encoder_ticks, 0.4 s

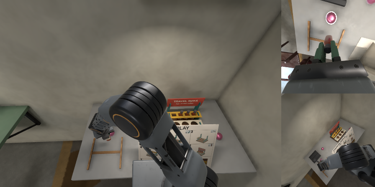R joints -55 33 115 -20 22 50, 336 354 953, 22 9 -97, 39 -92 0, 18. Torso joints 592. Base. Camera 19 164 1620, 68 -2 -73, -3 -100 0
1421,2419,3356,1819,2299,2616,18,592,0,0,2048

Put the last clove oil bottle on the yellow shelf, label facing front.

1547,2293,3451,1895,2325,2449,0,592,0,0,2048
